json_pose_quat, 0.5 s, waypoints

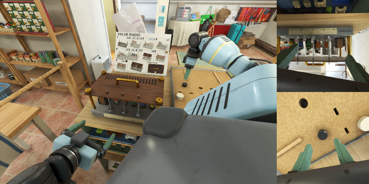R 268 -746 943, -1 0 -100, -8 100 0, 50. L 411 -170 954, 33 -83 -45, 94 26 20, 110. Base. Head -55 40. Camera 163 -70 1321, 44 -63 -64, -82 -57 0
{"right": {"position": [0.268, -0.746, 0.943], "rotation": [0.002, 0.038, -0.999, -0.001], "gripper": 0.050}, "left": {"position": [0.411, -0.170, 0.954], "rotation": [0.463, 0.557, 0.645, -0.242], "gripper": 0.110}, "base": [0.000, 0.000, 0.000], "head": [-0.960, 0.697]}

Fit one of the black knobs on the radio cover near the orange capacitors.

{"right": {"position": [0.266, -0.748, 0.873], "rotation": [0.001, 0.040, -0.999, -0.002]}, "head": [-0.958, 0.697]}
